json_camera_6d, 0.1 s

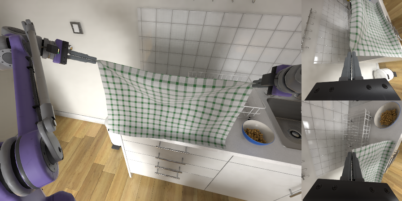R 377 -59 519, 14 -4 99, -14 99 6, 2. L -243 -170 614, 76 7 65, -14 99 7, 2. Camera 707, 0 -72 -69
{"right": {"position": [0.377, -0.059, 0.519], "rotation": [0.980, 0.152, -0.127, -0.145, 0.987, 0.064], "gripper": 0.002}, "left": {"position": [-0.243, -0.170, 0.614], "rotation": [0.637, 0.144, -0.757, -0.145, 0.987, 0.066], "gripper": 0.002}}

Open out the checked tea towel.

{"right": {"position": [0.380, -0.065, 0.534], "rotation": [0.980, 0.153, -0.127, -0.146, 0.987, 0.064], "gripper": 0.000}, "left": {"position": [-0.239, -0.178, 0.631], "rotation": [0.639, 0.144, -0.756, -0.143, 0.987, 0.066], "gripper": 0.000}}
